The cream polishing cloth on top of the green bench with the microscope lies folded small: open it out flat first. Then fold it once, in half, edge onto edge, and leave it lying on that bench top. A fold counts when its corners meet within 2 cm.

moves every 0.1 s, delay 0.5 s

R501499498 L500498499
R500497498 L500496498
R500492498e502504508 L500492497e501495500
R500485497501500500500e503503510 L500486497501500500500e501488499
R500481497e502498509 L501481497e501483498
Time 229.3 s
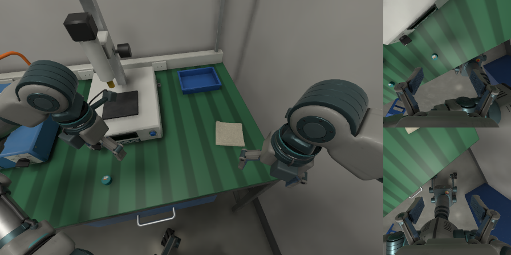C554 R544595283500600499592500460096e596557224 L443600303501600500592499460096e376583281

R500478497e500494508 L501478497501500500500e501481499
R500475498e498491507 L500474498e502478499
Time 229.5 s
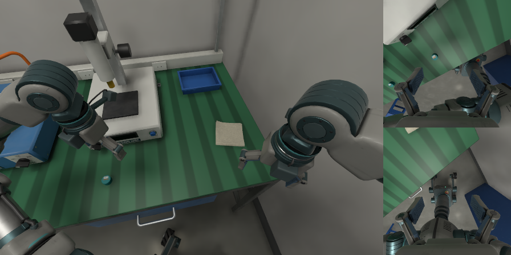C554 R544595283500600499592500460096e596557224 L443600303501600500592499460096e376583281

R500474498e496489506 L500473499e502478499
R500477498e496489505 L500476498e502480499
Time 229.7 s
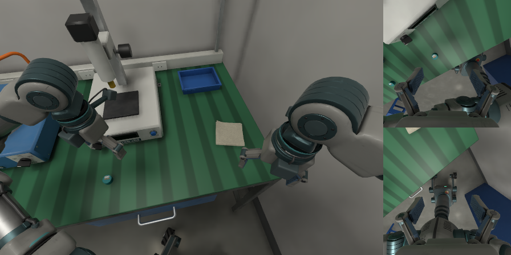C554 R544595284500600500592500460096e596559226 L443599304501600500592499460096e376584282

R501480499501500499500e497489504 L501479498e501481499
R501479499e497487503 L501478499e501480499
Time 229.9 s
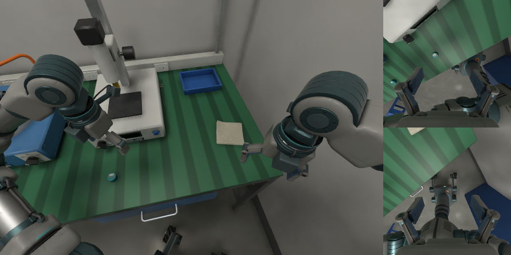C554 R546595288500600500592500460096e599563232 L445599307501600501592499460096e378585285

R500478499500500500500e496485502 L501478499e501480499
R500479498e496486502 L501479498e501481499
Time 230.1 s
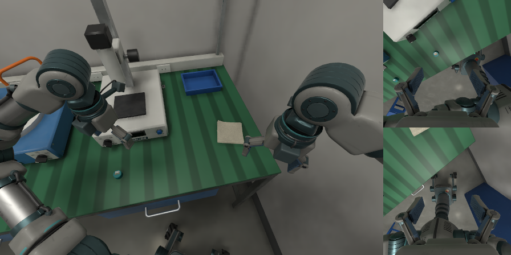C554 R548595293500600500592500460096e601566237 L447599312501600501592499460096e380585289

R501481499e497488502 L501480499e501482499
R501482499e497488503 L501481499e501482499
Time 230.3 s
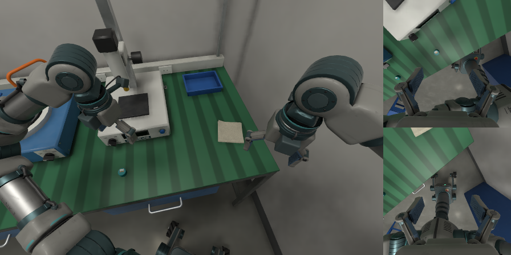C554 R549595297500600500592500460096e602568242 L448599316501600501592499460096e382585293

R501481499e497487502 L501481499e500482499
R501479498e497486503 L500479499e501481500
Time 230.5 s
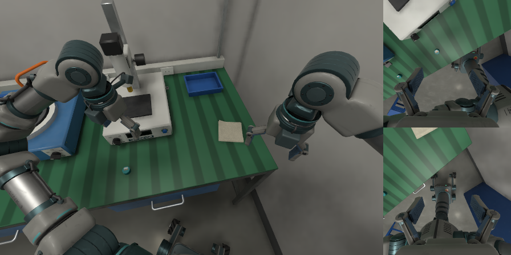C554 R551595301500600501592500460096e603570246 L450600320501600501592499460096e384586296

R501479499e496486503 L500478498e501480499
R500481499e496486503 L501480499e501481499
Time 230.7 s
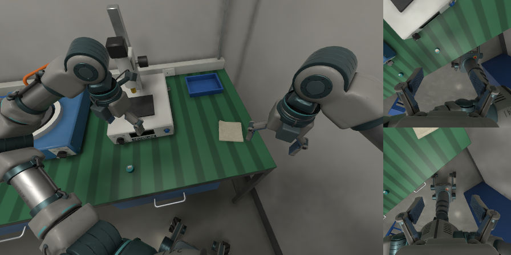C554 R553595304500600500592500460096e604571249 L452600323501600501592499460096e386586300

R500481499e497487503 L501480499e502482500
R501479499e496487503 L501478499e502480500
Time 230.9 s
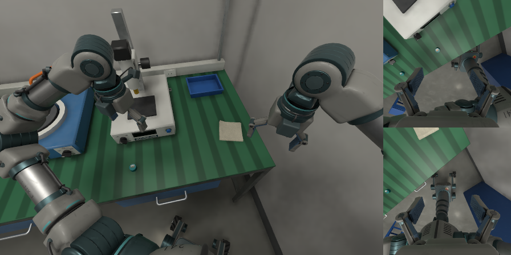C554 R554596307500600500592500460096e604573253 L453601326501600501592499460096e387586302

R501481499e497487503 L501480499500500500500e501481500
R501481499e497487504 L501480499e501481500
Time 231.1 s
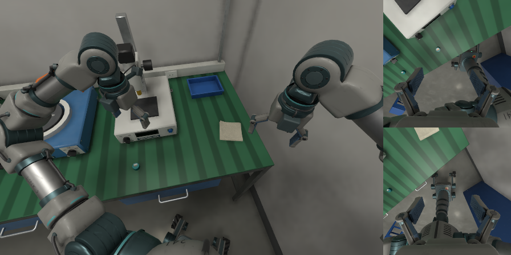C554 R556596311500600500592500460096e605574256 L454601330501600501592500460096e389587305

R501479499500500500500e496487505 L501479499e502480500
R501480499e496488505 L501479499e502480500
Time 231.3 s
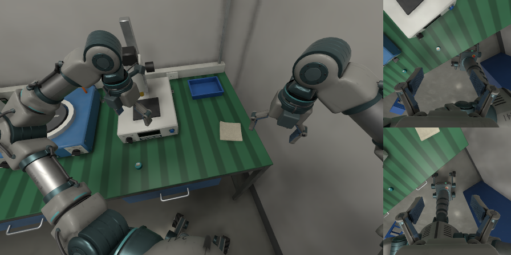C554 R557597313500600500592500460096e606575259 L456601333501600501592499460096e390587308

R501482499e497488504 L501481499e501482500
R501486499500500501500e499487502 L501485499500500500500e500483500
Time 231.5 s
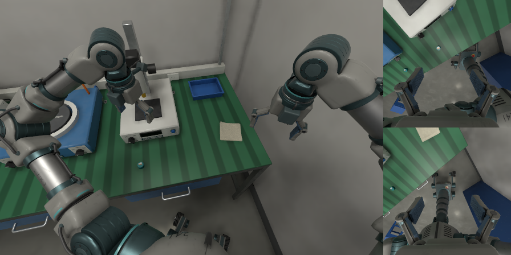C554 R558596316500600500592500460096e606577262 L457601335501600501592499460096e391587310

R501491499e500490501 L501491498e500488500
R501496498500500500500 L501496498
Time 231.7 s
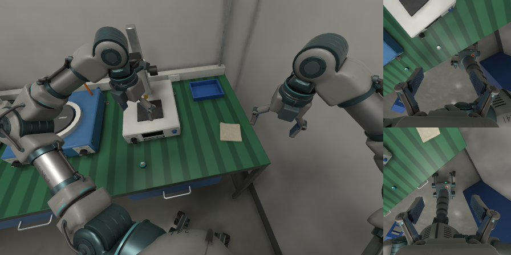C554 R559597319500600500592500460096e607578264 L458602338501600501592499460096e393587312

L501498499500500500500
hold
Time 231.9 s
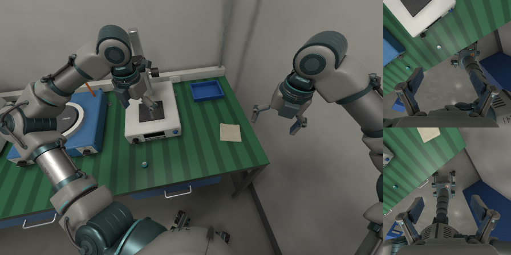C554 R560598321500600500592500460096e607580267 L459602340501600501592499460096e394587314

R500498499500500500500
hold
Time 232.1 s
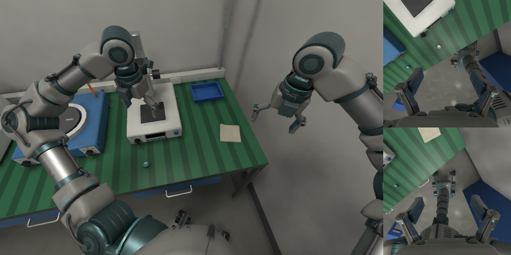C554 R561599322499600500592501460096e608581269 L460604342501600500592499460096e394587315

B501500500
R501498498 B509503500
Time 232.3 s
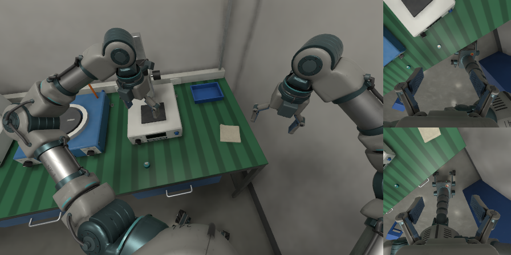C554 R561600323500600500592500460096e609581269 L460604342501600500592499460096e394587315

B522507500
B536512501
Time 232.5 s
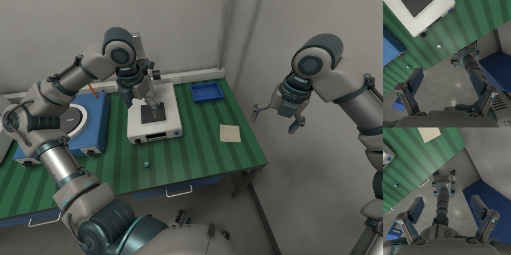C554 R561600323500600500592500460096e609580269 L460604342501600500592499460096e394587315

B546515501
B550516501
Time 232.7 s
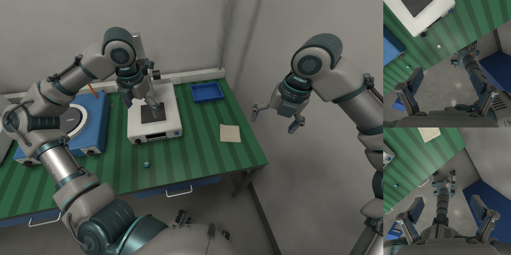C554 R561600323500600500592500460096e608580269 L460604342501600500592499460096e394587315

B547515501
L497497496 B539512501
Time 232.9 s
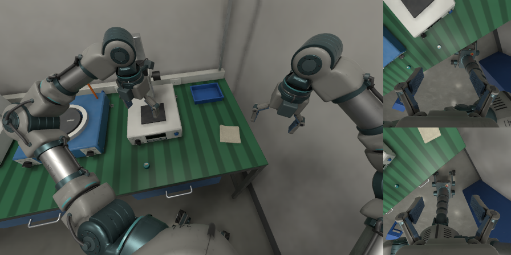C554 R561599323500600500592500460096e608581270 L460603343501600501592500460096e394587316

B526508501
B511503500
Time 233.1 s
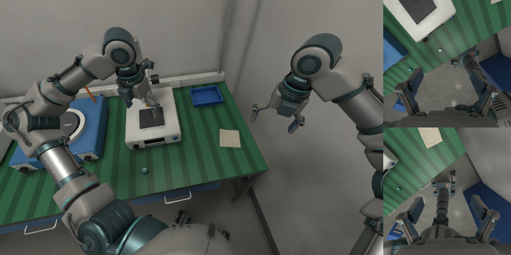C554 R560599324499600500592501460096e607581269 L460603343501600501592500460096e393587315

hold
hold
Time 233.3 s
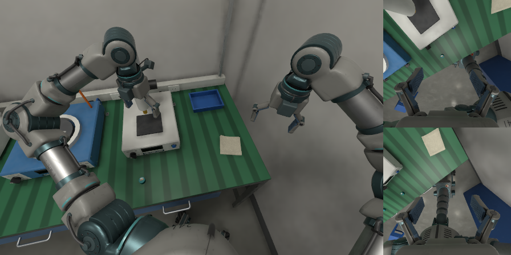C554 R560600323499600499592500460096e607580266 L460604342501600500592499460096e393587312

hold
hold
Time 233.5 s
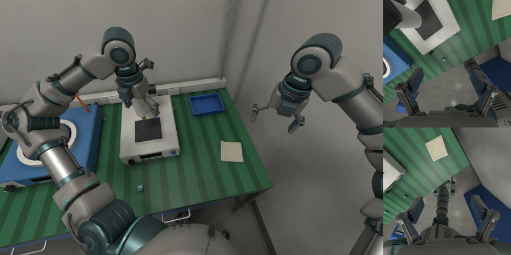C554 R561600322500600499592500460096e609580266 L460604341501600500592499460096e394587312

hold
hold
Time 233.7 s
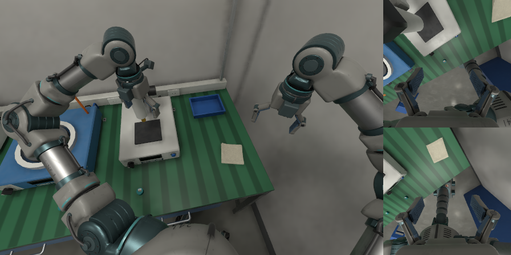C554 R561600321500600499592500460096e610580266 L461604341501600500592499460096e396586313

hold
hold
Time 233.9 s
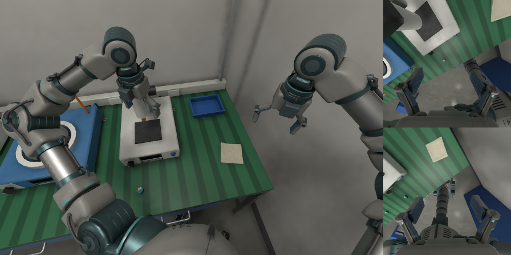C554 R562599322500600500592500460096e610581269 L461603341501600501592500460096e395586316

hold
R510515501500507500460e507498492 L517506502500491500460
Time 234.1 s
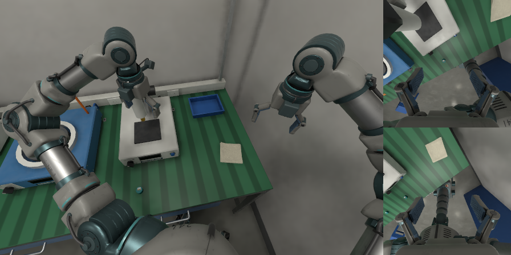C554 R561600323499600500592500460096e608581269 L460604342501600500592500460096e394586315

R519532503500515500460e514495483 L533513505500482500460
R527542505500520500460e517498481 L544517506500476501460
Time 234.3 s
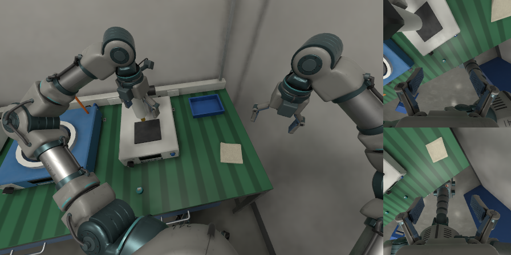C554 R561600323500600500592500460096e608580269 L460604342501600500592499460096e394587315

R531547506501523501460e518509487 L550518507500472500460
R532552506501525501460e519520492 L554519508500470500463
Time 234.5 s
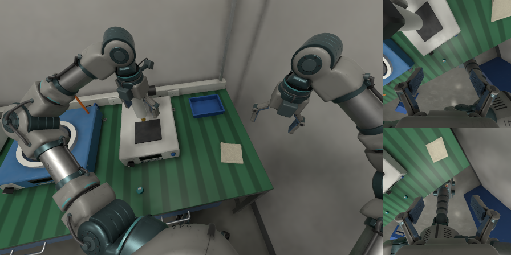C554 R561599323500600500592500460096e609580269 L460604342501600500592499460096e394587315

R533556507501527500472e518525495 L556521509500469500500
R533557508501527500500e516527496 L557523510501467499500
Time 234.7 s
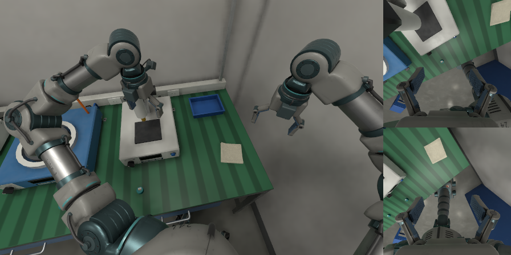C554 R563604323500600499589499454093e610580267 L465606343501600500595499469086e396586316

R532557507501527500500 L557525510501466499500
R531554506500526500500 L557526509501467499500
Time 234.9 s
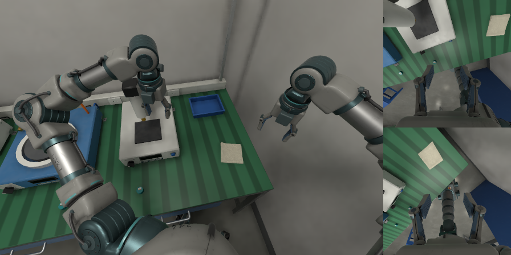C554 R569615325500600499580499440060e614579263 L474610345500600500599500488048e402583320

R529550507501524500500 L556526509501469499500
R525544506501522499500 L552527508501471499500
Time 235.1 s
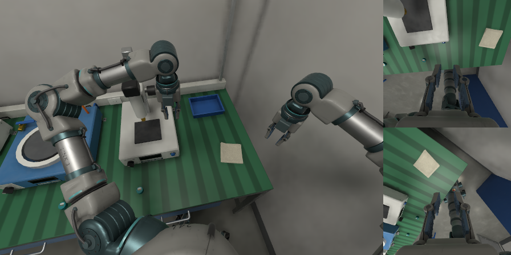C554 R576627327500600500566500425027e618583261 L486615347499600499599501511021e410580324

R521537505501518499500 L548528508501473499500e549505507
R516527503501513500500 L542529507501477499500
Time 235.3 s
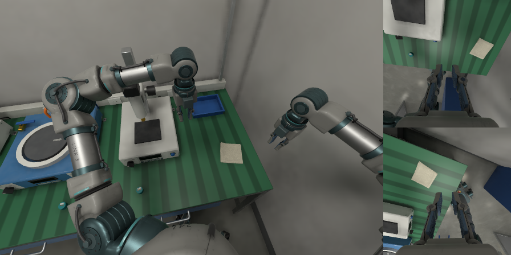C554 R583640329500600500549500413022e622589259 L498621350499600500594501535022e419578327

R511519501501510500500 L537530506501481499500
R506512501501507499500 L533533505501484499500
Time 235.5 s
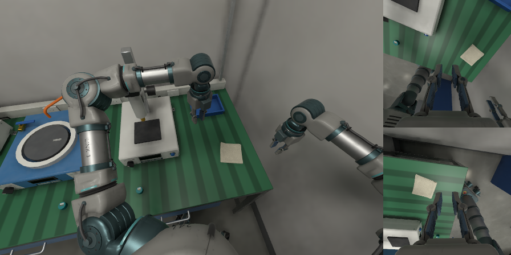C554 R589652330499600499531499405022e624595258 L510626352499600500582501557022e431577331

R504507501500504499500 L530536505501486499500
R503505501500503500500 L528541504501486499500e534523503
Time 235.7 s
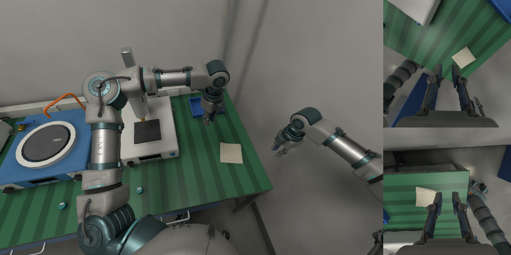C554 R594662332500600499516499401022e625600258 L521633354499600499568501573022e441578333

R502505501501503500500 L527544504501487499500e535524501
R502505500501503500500 L526546505500488499500
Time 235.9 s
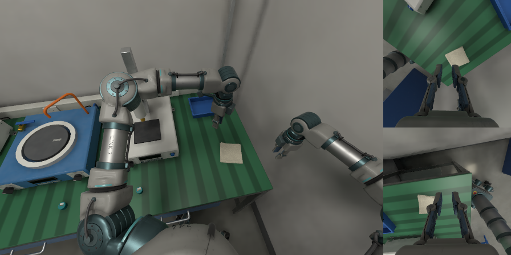C554 R597668333499600500507500400022e626604258 L530640356499600499555501583022e451579334

R502504500500503500500 L524547504500489499500
R502503500500503500500 L522547504501490499500
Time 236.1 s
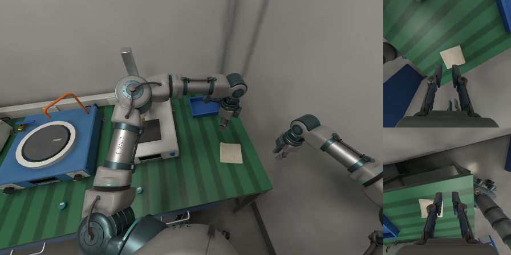C554 R599671333500600500502500400022e626605258 L537647358499600499546501589022e459582335

R501503500 L521546504501491499500
R500502500500502500500 L519542503501491499500
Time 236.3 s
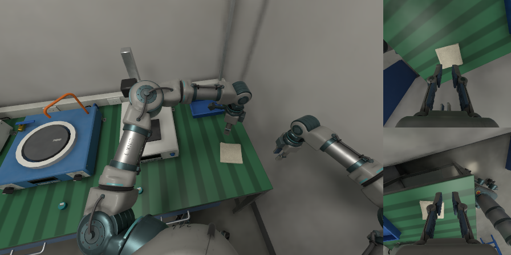C554 R600672333500600500500500400022e626606258 L544657359499600499536501593022e466587336

R500502500 L517539502501492499500e529532490
R500502500500501499500 L515534502501493499500
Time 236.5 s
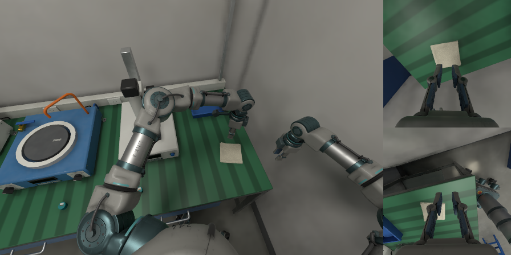C554 R600674333500600500497500400022e627607258 L550668360499600499528501596022e474593336

R500501499500501499500 L513526502501494499500
R500499499500501500500 L507514501
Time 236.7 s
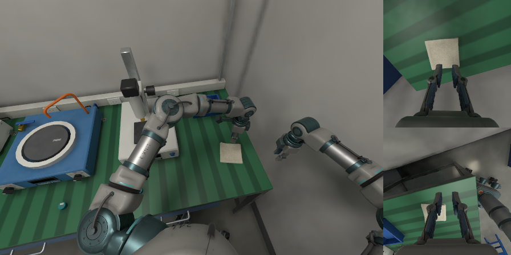C554 R601675334500600500495500400022e627608258 L554678361499600499521501598022e480600335

R499499499
hold
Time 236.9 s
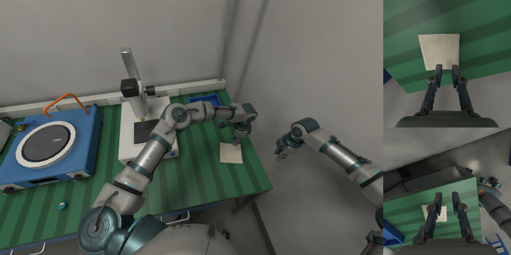C554 R601676334500600500494500400022e626608258 L559687362499600499514501599022e486608334

hold
hold
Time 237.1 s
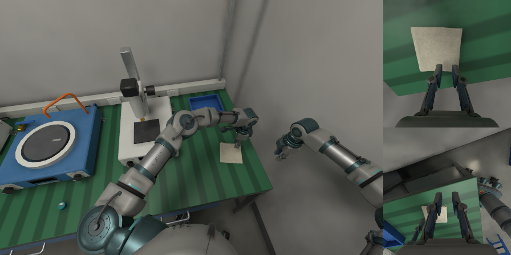C554 R602676334500600500493500400022e626608258 L562694362499600499509501600022e491614331

hold
R498497499 L498498499
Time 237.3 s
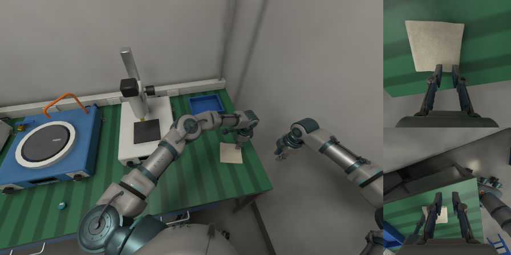C554 R602676334500600500493500400022e626608258 L563697363499600499508501600022e494617330

L496497498
R497497499
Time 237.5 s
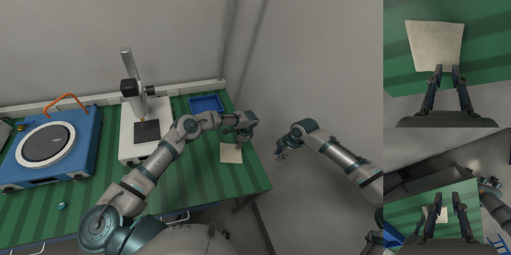C554 R602676334500600500493500400022e626609258 L563697363500600500508500600022e494617330

hold
hold
L500499500
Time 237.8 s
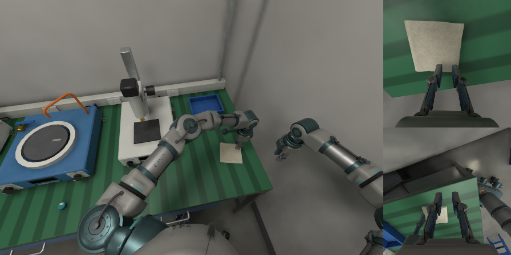C554 R602676334500600500493500400022e626608258 L563697363500600500508500600022e494617330

L504505504
R499498499 L508512508
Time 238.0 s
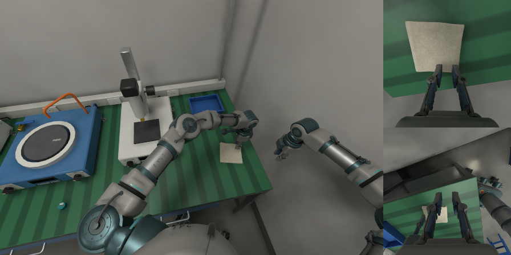C554 R601676334500600500493500400022e626608258 L563697363500600500508500600022e493617330

L506515507
L503514503
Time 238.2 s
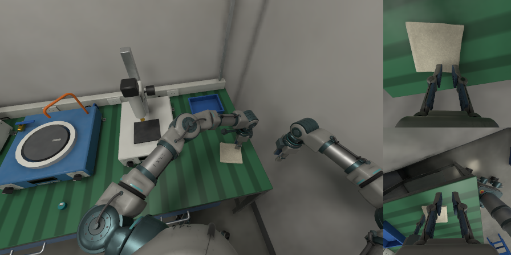C554 R601676334500600500493500400022e626608258 L563697363500600500508500600022e493617331

L500511501
L498508499
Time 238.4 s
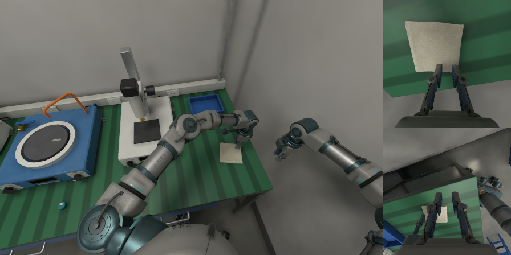C554 R601676334500600500493500400022e626608258 L564697363500600500508500600022e493617330

L497505499
hold
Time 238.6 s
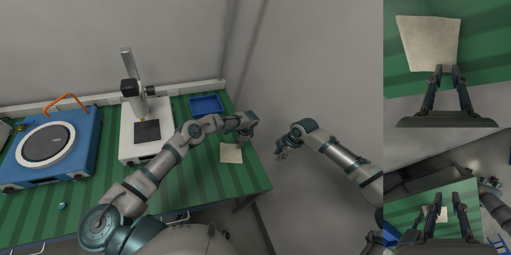C554 R601676334500600500493500400022e626608258 L566701365500600499508501600022e498622327

hold
L498503498
